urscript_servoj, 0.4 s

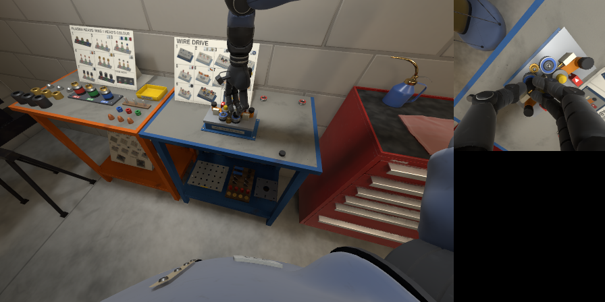R joints 123 28 -115 114 -71 23 151, 685 -89 126, 0 0 -100, 93 37 0, 9, tips 0 -17 176, 15 15 178, -15 14 177. Torso joints 604. Base. Camera 133 -10 535, 63 -4 -77, -7 -100 0
servoj([2.1482, 0.4879, -2.0086, 1.9857, -1.2368, 0.4003, 2.6415])
rq_move(241)
set_thumb([0.000, -0.017, 0.176])
set_index([0.015, 0.015, 0.178])
set_middle([-0.015, 0.014, 0.177])
set_torso([0.604])
set_base([0.000, 0.000, 0.0000])

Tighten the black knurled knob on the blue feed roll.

servoj([2.1921, 0.4720, -2.0732, 1.9888, -1.1752, 0.4184, 1.8809])
rq_move(239)
set_thumb([0.000, -0.016, 0.176])
set_middle([-0.015, 0.015, 0.178])
set_base([0.000, 0.000, 0.0001])
